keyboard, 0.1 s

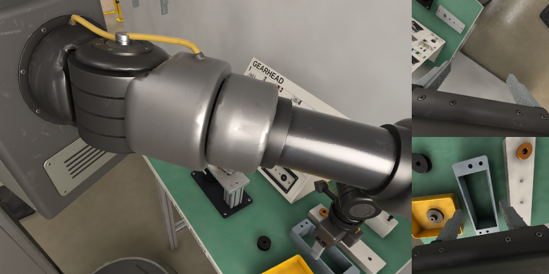R 297 663 324, 0 100 0, 85 0 53, 72. L -178 298 928, 0 100 0, -83 0 55, 110. Base. Camera 1554, 0 68 73, 100 0 0

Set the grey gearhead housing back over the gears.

R> a1 f2 s1
